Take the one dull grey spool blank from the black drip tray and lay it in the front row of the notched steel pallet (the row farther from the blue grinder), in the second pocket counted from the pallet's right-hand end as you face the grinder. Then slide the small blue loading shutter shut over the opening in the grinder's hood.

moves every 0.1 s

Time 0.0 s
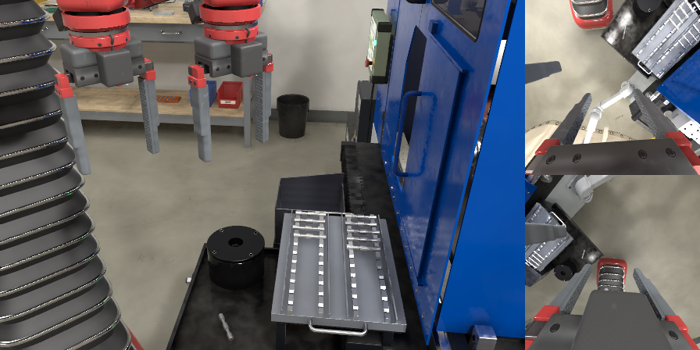C529 R453568384500600500421500438080e405506390 L489568393500600500579500562080e473506439

R499499501 L499499501
R499500501 L499501501
R499506501e502507499 L498506501e500507498
R498514500e501515499 L498514501e500514498
R498522500e501523499 L498522501e500523498
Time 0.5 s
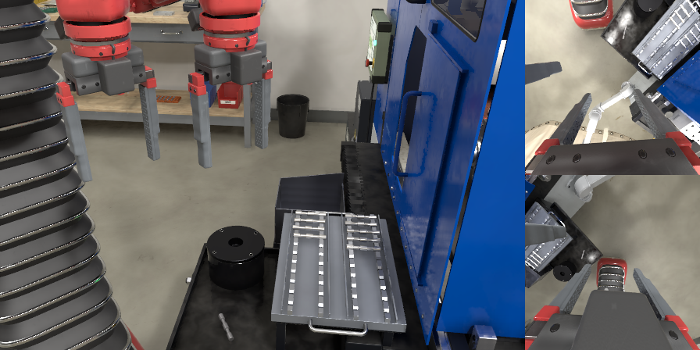C529 R453570384500600500421500438080e405508390 L489570393500600500579500562080e473508439

R499528500e501527499 L499529500e500528498
R499532501e501530500 L499532500e500530498
R499531501e501530500 L499531501e500530498
R498527501e501528500 L499527501e500528498
R498525501e501527499 L498526501e500527498
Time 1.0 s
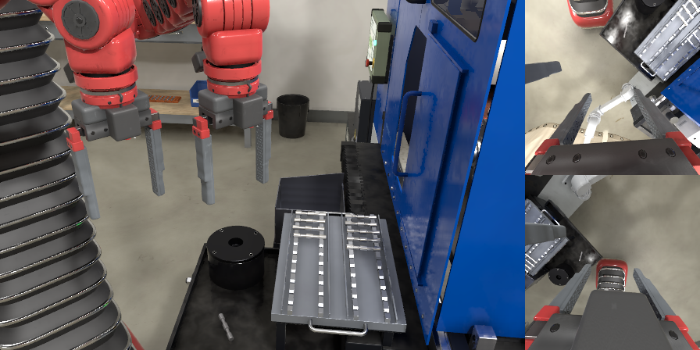C529 R453585384500600500421500438080e405521391 L489585393500600500579500562080e473521439

R498526501e501527499 L498526501e500527498
R499526500e502527499 L498525501e500526498
R499526500e502527499 L499526501e500526498
R499525501e502526499 L499525500e500526497
R499522501e501523500 L499523501e500523498
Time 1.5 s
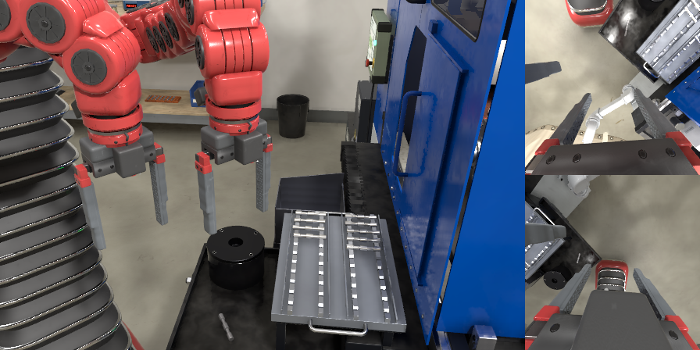C529 R453597384500600500421500438080e405533390 L489597393500600500579500562080e473533439

R499516501e502520499 L498516501e500519497
hold
hold
R499499500
hold
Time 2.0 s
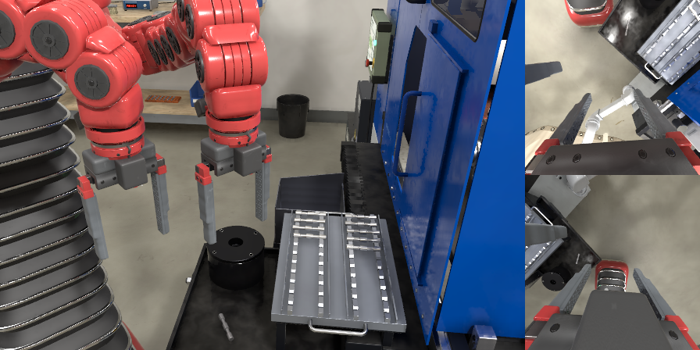C529 R453600385500600500421500438080e405538390 L488600393500600500579500562080e473538439

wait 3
L499499500
L497500499499500501500
L495501497498501502500
L493502495497501503500
L491503493496501504500
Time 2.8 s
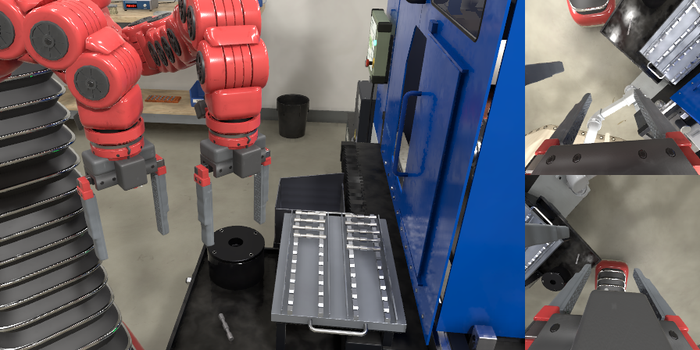C529 R453600384500600500421500438080e405538390 L487601392498600498579503561080e473539439

L489504490495501505500
Re501500499 L486504488494501506500e503507499
Re501500499 L484504486493501507500e504508499
Re501500499 L482504484492502508500e504510500
L480504483491502509500
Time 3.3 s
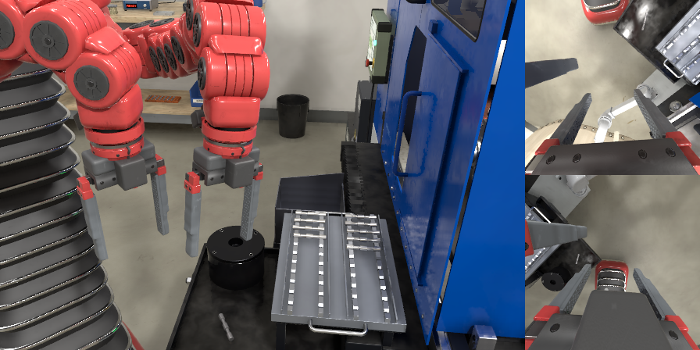C529 R453600384500600500421500438080e405538390 L482603386488599490579516559080e475543439

L477504481490502511500
L476502480489501512500
L474501479488501513500
L472500478487501514500
L472496476486500515500e507519504
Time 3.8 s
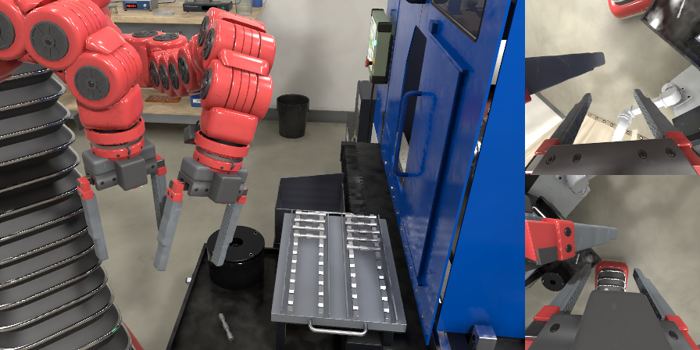C529 R453600384500600500421500438080e405538390 L471604377470592474576539552080e476553440

L472494476485500516500e506520505
L474490477484499517500e506522507
L473486477483499518500e503529505
L475483477483497519500e502532504
L477480478482496520500e501534505
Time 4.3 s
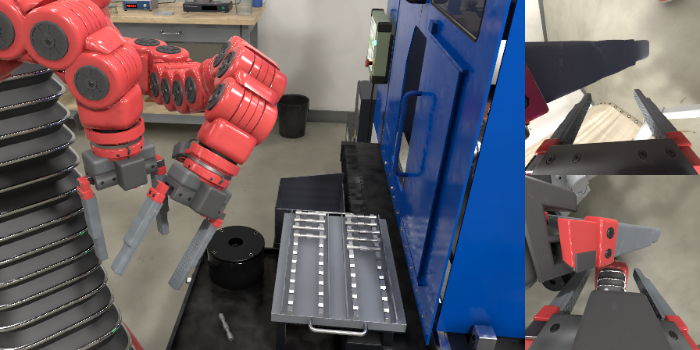C529 R453600384500600500421500438080e405538390 L460600366448573455561568541080e478564442

L480478480482496521500
L484474482481495522500
L488471484481494522500
L494469486481492523500
L498469490481492524500
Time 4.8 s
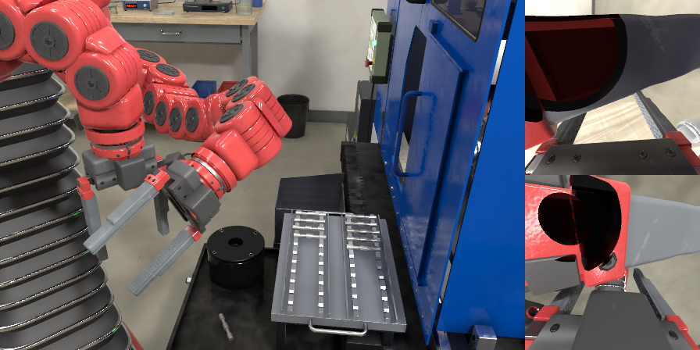C529 R453600384500600500421500438080e405538390 L453589358435538434531592522080e476580444

L504468494480491525500
L511468498480490525500
L516469503481488526500
L522472508481488527500e480545508
L528476512481487527500e476547508
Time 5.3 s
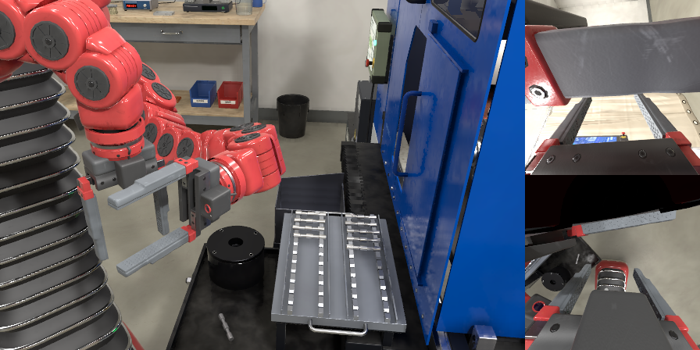C529 R453600384500600500421500438080e405538390 L459576357440492420492600496080e469598448

L533481517482486527500
L537487522483485528500
L541493526483483528500
Re501500499 L544502528483481526500e462541507
L543515524485476523500e456541504
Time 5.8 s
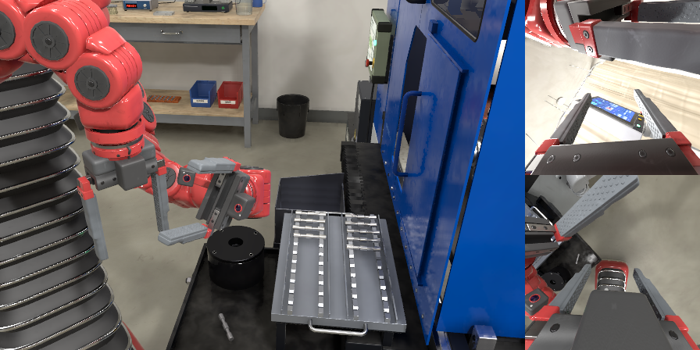C529 R453600384500600500421500438080e405538390 L476571367472452417458584465080e455617452

L539534512491469518500e446540501
L526550495500463508500e439533496
L510560480510461498500e439526494
L496561473518463489500e443519493
L490560474524466486500e448514495
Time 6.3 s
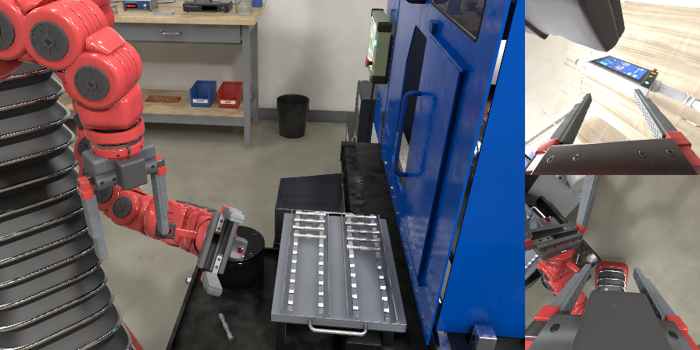C529 R453600384500600500421500438080e405538390 L486592364520452415475582448080e432631451

L490563481528469489500e450512499
L495567493528472497500e452510503
L505565512522473509500e455508506
L516558530513473519500e460505507
L523545544502473524500e466503508
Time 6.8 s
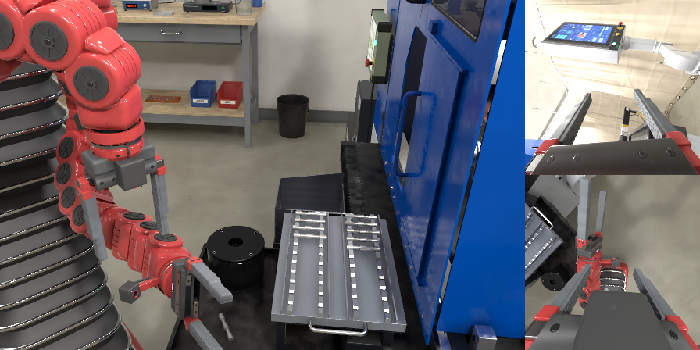C529 R453600384500600500421500438080e405538390 L486621363554484418490596475080e412636453

L526528552493473524500
L525514556486474521500e479501506
L524502559481475518500e483500505
L526488566474473514500e485498503
L527476574467471512500e488496500
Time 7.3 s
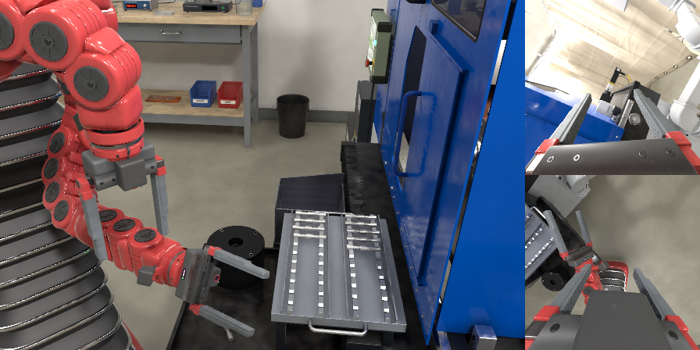C529 R453600384500600500421500438080e405538390 L498628388584493445474583450080e402636457

L529469580461470509500e495494496
L532467590453468507500e500491491
L533470602446464506500
L530481609441461507500
L524499609440460508500
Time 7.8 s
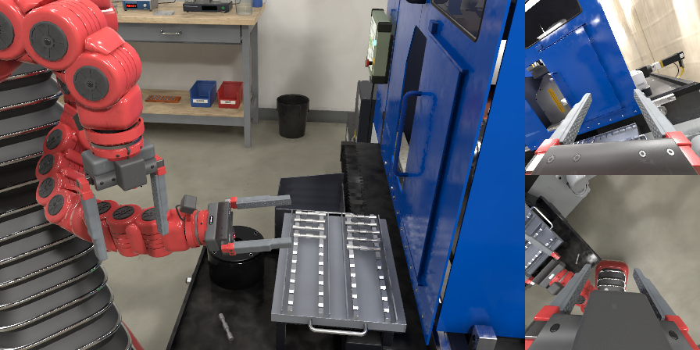C529 R453600384500600500421500438080e405538390 L512617429599487500503525403080e402632454

L515520601440460509500
L505538586442460511500
L495550568445461513500e530472475
L486557547448463514500e532472477
L479559527451465515500e532473481
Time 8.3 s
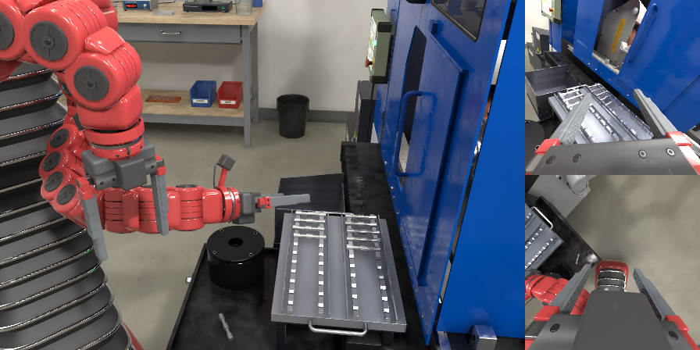C529 R453600384500600500421500438080e405538390 L515633465582528551558453433080e412622445

L474558508455468516500e530473484
L472551492458471517500e531472486
L471544480461474517500e529473489
L470535471465477517500e528473491
L471526464468480517500e526476494
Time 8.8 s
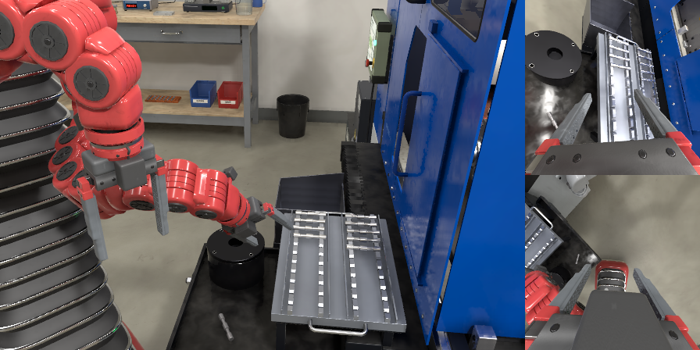C529 R453600384500600500421500438080e405538390 L503656462546576546586449498080e423611440

L473518461471483516500e524478496
L474511460474485516500e522480497
L476505460477487515500e521481498
L479499462480489514500e519483498
L481495466483492513500
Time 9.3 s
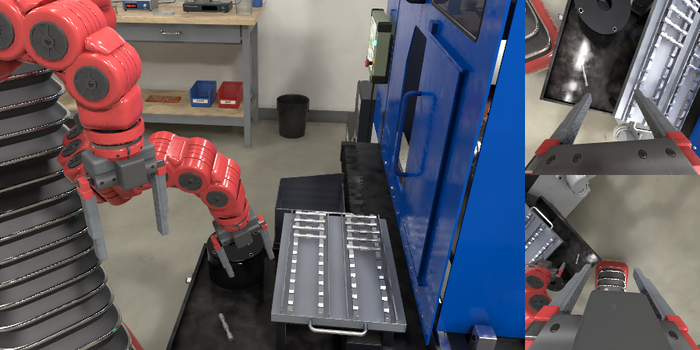C529 R453600384500600500421500438080e405538390 L491662445518596520591476533080e430602438

L483493470485494511500
L485492474487495510500
L488492478490496508500
L490492482492497507500
L492493487494498505500
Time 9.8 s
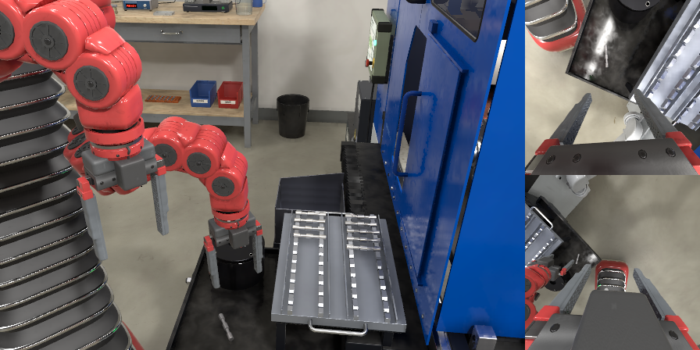C529 R453600384500600500421500438080e405538390 L485660434503600504590496543080e435597438

L495495492496499503500
L498497496
L499498499
hold
hold
hold
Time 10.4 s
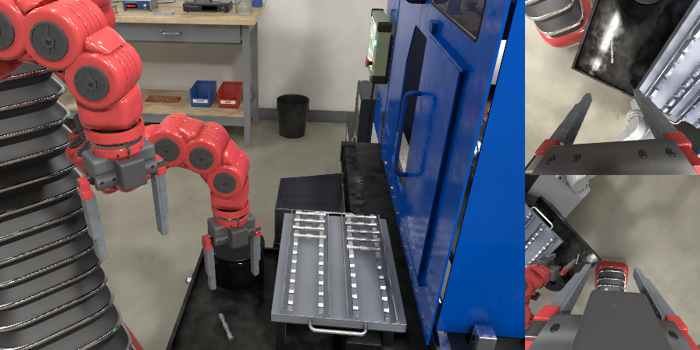C529 R453600384500600500421500438080e405538390 L484659432500600500590499543080e436596438

L499500501500500500491
Re501499499 L498505505e501509502
Re500499499 L495514510499500500488e498517504
L492525517499501500500e495528509
L490534522500503500492e492532513
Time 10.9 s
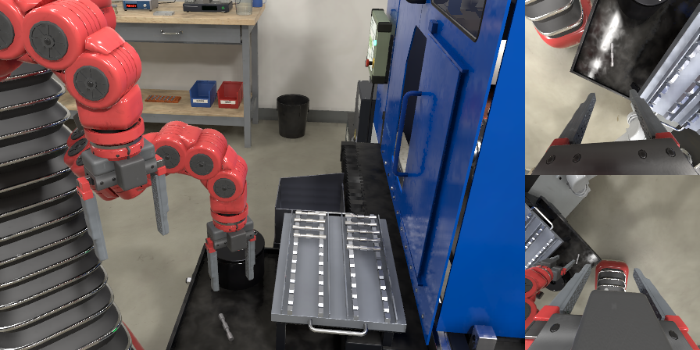C529 R453600384500600500421500438080e405538390 L483663434500600499590500543064e435601440

L489540524e490532515
L490542524500503500492e490528516
L492542523500502500500e491525516
L492543522500502500492e492525516
L493544520e493525516
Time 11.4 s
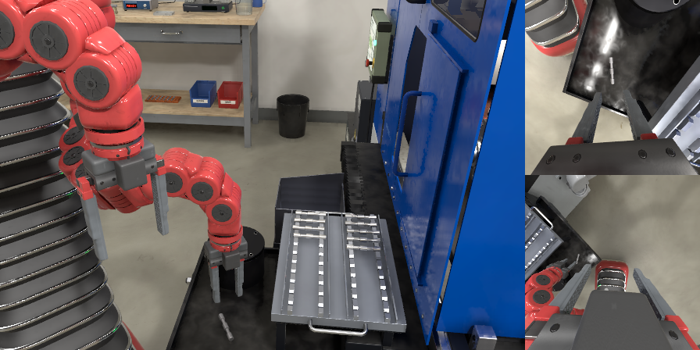C529 R453600384500600500421500438080e405538390 L479684446499600500592501539040e431613447

L492544517500501499496e493525515
L493537513500501499500
R499499501 L493528510
L497515506
hold
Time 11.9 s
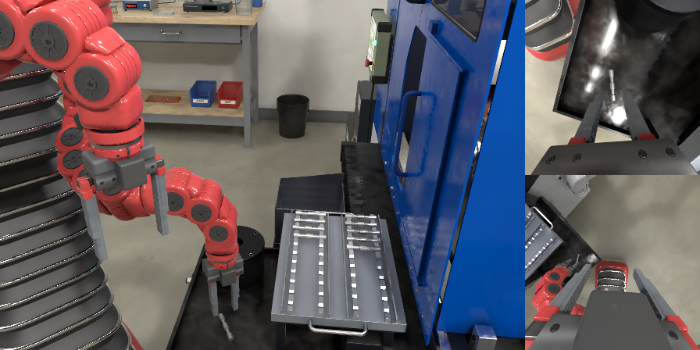C529 R453600384500600500421500438080e405538390 L477698450500600500592500538036e428622452

hold
hold
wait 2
L498499501
L498498501
hold
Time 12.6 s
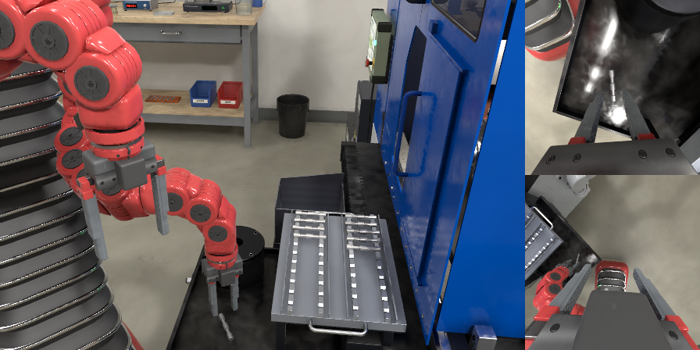C529 R453600384500600500421500438080e405538390 L476698451500600500592500538036e428622452

hold
L500499501
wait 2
L499503501500501500500
L499508501
L499515501
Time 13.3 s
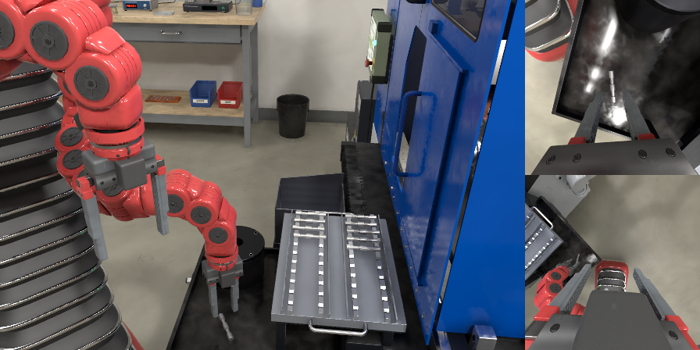C529 R453600384500600500421500438080e405538390 L476700451500600500593500538036e428622453

L499519500
L499521500499501500500
L500521500
L500517500
L499513499
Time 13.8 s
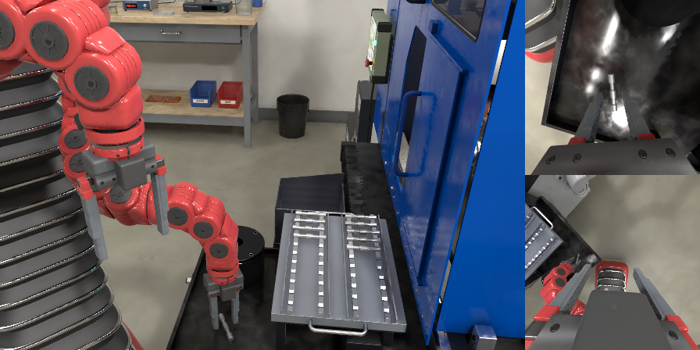C529 R453600384500600500421500438080e405538390 L476709451499600500593501537036e429627455

L500507500
hold
hold
L500499500500500500494
hold
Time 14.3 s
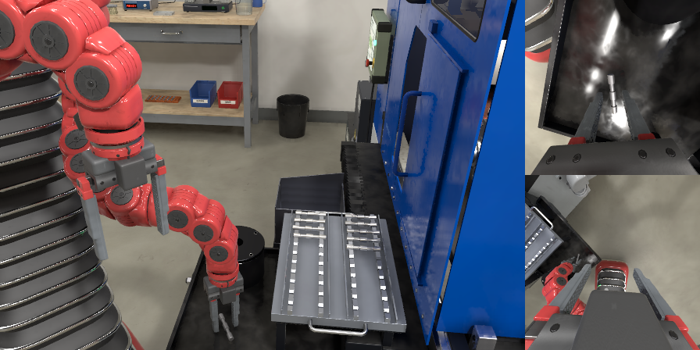C529 R453600384500600500421500438080e405538390 L476711451499600500593501537033e430628455

hold
L499499501500500500494
hold
L499498500500500500494
hold
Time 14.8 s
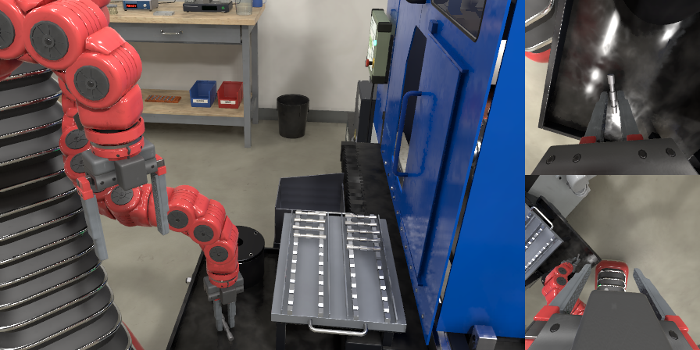C529 R453600384500600500421500438080e405538390 L476711451499600500593501537018e430628455

L500499500500500500494
hold
L499499501500500500496
hold
L499499501500500499496
